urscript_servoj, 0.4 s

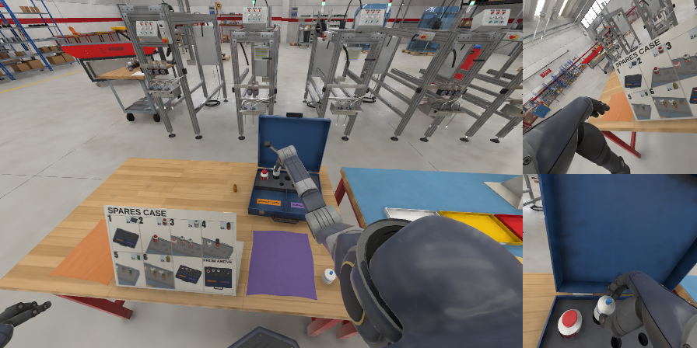R joints 32 51 -26 46 3 -55 58, 693 -453 105, 32 18 -93, 50 -86 0, 28, tips 15 26 124, 24 69 125, 6 68 125, -10 43 56, -22 42 51. L joints 38 5 17 141 40 -105 -30, 338 324 241, 26 0 -97, -97 0 -26, 96, tips 15 12 123, 21 -106 124, 4 -106 125, -13 -107 122, -28 -104 102. Torso joints 635. Base. Head -28 42. Camera 107 -40 704, 65 -35 -67, -47 -88 0
servoj([0.5580, 0.8938, -0.4528, 0.8027, 0.0584, -0.9518, 1.0185]) # right
rq_move(180) # right
set_thumb([0.015, 0.026, 0.124]) # right
set_index([0.024, 0.069, 0.125]) # right
set_middle([0.006, 0.068, 0.125]) # right
set_ring([-0.010, 0.043, 0.056]) # right
set_little([-0.022, 0.042, 0.051]) # right
servoj([0.6636, 0.0811, 0.2914, 2.4527, 0.7043, -1.8271, -0.5197]) # left
rq_move(0) # left
set_thumb([0.015, 0.012, 0.123]) # left
set_index([0.021, -0.106, 0.124]) # left
set_middle([0.004, -0.106, 0.125]) # left
set_ring([-0.013, -0.107, 0.122]) # left
set_little([-0.028, -0.104, 0.102]) # left
set_torso([0.635])
set_base([0.000, 0.000, 0.0000])
set_head([-0.4902, 0.7325])

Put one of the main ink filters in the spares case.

servoj([0.5498, 0.8859, -0.4524, 0.7646, 0.0470, -0.9072, 1.0305]) # right
rq_move(219) # right
set_thumb([0.017, 0.045, 0.118]) # right
set_index([0.023, 0.059, 0.122]) # right
set_middle([0.006, 0.058, 0.122]) # right
